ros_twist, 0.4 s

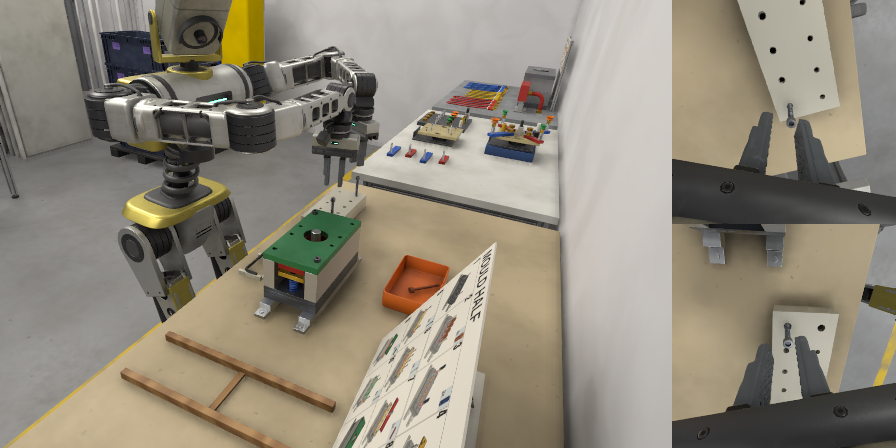R 369 130 1012, 0 0 -100, -94 -34 0, 23. L 353 300 1015, 0 0 -100, -90 44 0, 23. Base. Camera 832 -778 1436, -39 79 -47, 88 47 6

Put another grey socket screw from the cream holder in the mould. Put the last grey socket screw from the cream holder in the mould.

right_twist: {linear: {x: -0.017, y: 0.041, z: -0.013}, angular: {x: -0.02, y: 0.00, z: 0.08}}
right_gripper: {position: 0.023}
left_twist: {linear: {x: -0.008, y: 0.061, z: -0.018}, angular: {x: 0.01, y: 0.00, z: 1.06}}
left_gripper: {position: 0.023}
cmd_vel: {linear: {x: 0.000, y: 0.000}, angular: {z: 0.000}}
